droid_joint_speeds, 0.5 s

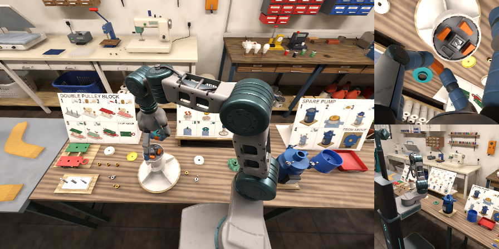R joints 15 -81 16 86 1 79 -13, 383 313 265, 0 0 -100, 20 98 0, 18, tips 0 -18 157, 97 0 156, 0 19 158, -97 0 156. Torso joints 594. Base. Head 3 49. Camera 18 168 763, 66 3 -75, 5 -100 0

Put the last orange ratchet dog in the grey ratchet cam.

[-0.06, -0.02, 0.11, 0.02, 0.01, -0.13, -0.36, 0.98, 0.000, 0.000, 0.000, 0.000, 0.000, 0.000, 0.000, 0.000, 0.000, 0.000, 0.000, 0.000, 0.000, 0.000, 0.000, 0.000, 0.00, 0.00]
